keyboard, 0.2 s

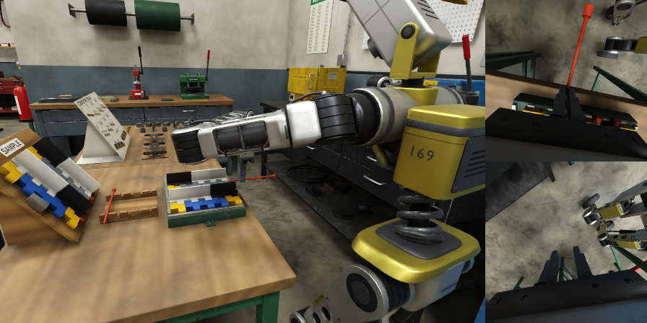R 465 259 941, 0 100 0, 2 0 -100, 28. L 4 368 853, 0 100 0, 30 0 -95, 5. Base. Camera 412, 1 34 94, 100 -2 0

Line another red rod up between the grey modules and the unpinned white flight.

L> a5 s2 x5
